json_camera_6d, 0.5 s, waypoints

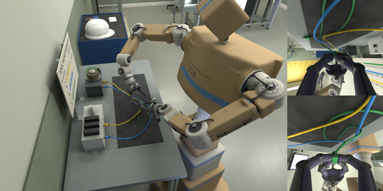R -7 54 1277, 47 88 -5, 81 -41 43, 8, tips 0 -13 129, 0 11 130. L 3 52 1253, -50 -13 86, -82 38 -42, 7, tips 0 11 147, 0 -12 147. Base. Camera 975, -1 -75 -66
{"right": {"position": [-0.007, 0.054, 1.277], "rotation": [-0.355, 0.242, 0.903, 0.808, -0.405, 0.427], "gripper": 0.008, "thumb": [0.000, -0.013, 0.129], "index": [0.000, 0.011, 0.130]}, "left": {"position": [0.003, 0.052, 1.253], "rotation": [0.265, 0.917, 0.297, -0.825, 0.375, -0.423], "gripper": 0.007, "thumb": [0.000, 0.011, 0.147], "index": [0.000, -0.012, 0.147]}, "base": [0.000, 0.000, 0.000]}

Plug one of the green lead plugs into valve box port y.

{"right": {"position": [-0.007, 0.054, 1.277], "rotation": [-0.356, 0.242, 0.903, 0.808, -0.406, 0.427], "gripper": 0.000, "thumb": [0.000, -0.006, 0.125], "index": [0.000, -0.003, 0.121]}, "left": {"position": [0.003, 0.052, 1.253], "rotation": [0.265, 0.917, 0.298, -0.825, 0.376, -0.423], "gripper": 0.000, "thumb": [0.000, 0.000, 0.143], "index": [0.000, -0.001, 0.143]}, "base": [0.000, 0.000, 0.000]}
